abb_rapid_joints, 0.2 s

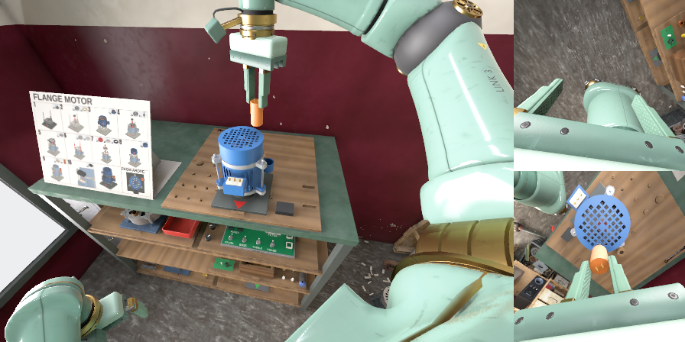R joints 130 46 -98 87 -118 133 70, 511 -285 1157, 1 0 -100, 97 22 1, 29. L joints 14 -1 -9 112 69 -159 78, 402 191 749, 0 0 -100, 0 -100 0, 110. Torso joints 284. Base. Head -34 43. Camera 157 -47 1325, 61 -41 -68, -56 -83 0
T_ROB_R: MoveAbsJ [130.3,46.3,-98.1,86.5,-118.5,132.7,69.8], vmax, fine, tool0;
T_ROB_R: g_MoveTo 28.5;
T_ROB_L: MoveAbsJ [14.3,-1.1,-8.6,111.9,69.1,-158.7,77.9], vmax, fine, tool0;
T_ROB_L: g_MoveTo 110.0;
Set_torso [283.8];
Set_base [0.0,0.0,0.0];
Set_head [-34.0,42.5];

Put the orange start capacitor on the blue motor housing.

T_ROB_R: MoveAbsJ [127.2,52.0,-97.1,90.9,-121.0,132.0,83.3], vmax, fine, tool0;
T_ROB_R: g_MoveTo 17.7;
T_ROB_L: MoveAbsJ [14.3,-1.0,-8.6,111.7,69.0,-158.6,77.9], vmax, fine, tool0;
Set_base [-0.1,0.1,0.0];
